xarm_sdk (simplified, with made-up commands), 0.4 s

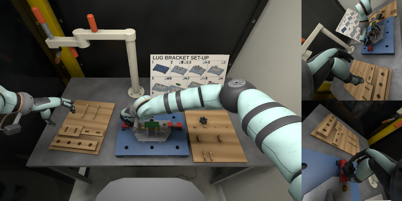R 418 111 100, 0 0 -100, 54 84 0, 17, tips -2 19 103, 18 61 105, 5 38 53. L 346 319 262, -1 -1 -100, -77 64 0, 60, tips 13 -3 104, 20 -75 105, 5 -76 105. Base. Head 0 50. Camera 81 5 689, 62 0 -78, 0 -100 0
right.set_servo_cartesian([418.1, 110.8, 100.3, 179.9, -0.2, 147.5])
right.set_gripper_position(184)
right.move_thumb(-1.5, 19.3, 102.5)
right.move_index(18.2, 60.8, 105.3)
right.move_middle(5.1, 37.8, 53.0)
left.set_servo_cartesian([346.1, 318.7, 262.2, -180.0, -0.6, -129.9])
left.set_gripper_position(628)
left.move_thumb(12.5, -3.3, 104.5)
left.move_index(19.7, -75.5, 105.5)
left.move_middle(5.3, -75.5, 105.4)
base.move(0.0, 0.0, 0.0)
head.move(0.1, 49.9)

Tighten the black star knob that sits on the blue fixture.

right.set_servo_cartesian([421.3, 108.1, 100.2, 180.1, 0.1, 146.6])
right.set_gripper_position(310)
right.move_thumb(4.0, 8.0, 103.0)
right.move_index(16.2, 72.3, 105.5)
right.move_middle(5.1, 37.3, 56.5)
left.set_servo_cartesian([347.3, 317.5, 262.1, -180.0, -0.6, -129.9])
left.set_gripper_position(630)
left.move_thumb(12.5, -3.0, 104.5)
left.move_index(19.6, -75.7, 105.4)
left.move_middle(5.4, -75.0, 105.4)
base.move(-0.1, 0.0, 0.0)
